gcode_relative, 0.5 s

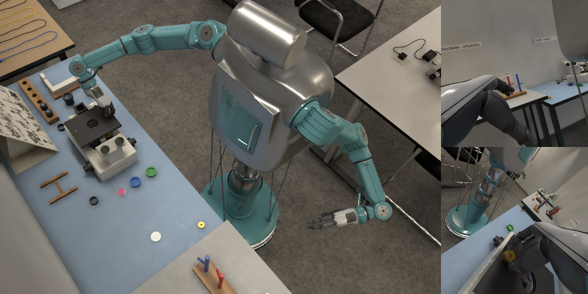R 403 -474 179, 0 0 -100, -7 100 0, 6, tips 4 33 124, 25 63 126, 6 45 69. L 45 400 150, 46 -58 -67, -83 -1 -55, 96, tips 15 12 123, 21 -106 124, 4 -106 125. Base. Camera 735 543 1471, -39 -39 -84, -77 64 6

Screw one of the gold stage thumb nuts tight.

T1 G91 G1 X0.0 Y0.0 Z0.0 A0.0 B0.0 C0.0 S0.3
T1 M100 (thumb) 3.9 -8.8 0.7
T1 M100 (index) -5.8 9.3 1.5
